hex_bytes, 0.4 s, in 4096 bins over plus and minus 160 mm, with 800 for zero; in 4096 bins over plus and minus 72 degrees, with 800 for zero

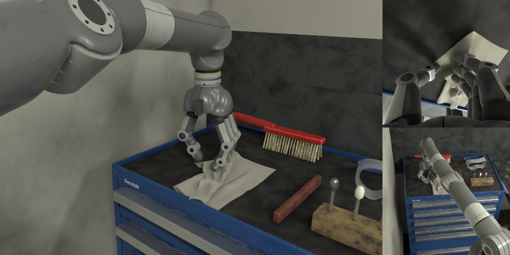R 45 331 766, 4 100 3, 92 -2 -38, 28, tips 0 -27 176, 30 25 179, 0 25 178, -30 25 179. Camera 1321, 0 32 95, 100 -1 0

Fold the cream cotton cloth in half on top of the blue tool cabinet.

80480284D800800800CED800800800800800800800800800800800800
